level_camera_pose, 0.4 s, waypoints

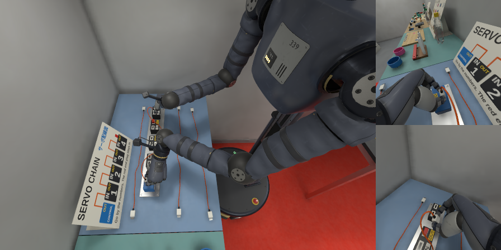R -156 708 615, -40 92 -2, -3 1 100, 6, tips 15 32 124, 15 62 126, 7 45 64, -10 42 57, -22 42 52. L -159 760 258, -42 91 0, -12 -6 99, 4, tips 17 -33 124, 16 -60 126, 7 -45 63, -10 -43 56, -22 -42 51. Base. Camera 1560, 2 81 59, 100 -2 0
R461677404460592498497501600006t500500500i500500500m500500500r500500500l500500500 L460690314458591500488494599004t500500500i500500500m500500500r500500500l500500500 B500500500

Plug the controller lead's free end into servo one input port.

R461677404460592499497500600000t501507498i501493498m500500499r500501499l501499500 L461691315459591501489494599000t504469486i505532484r500500501l501500500
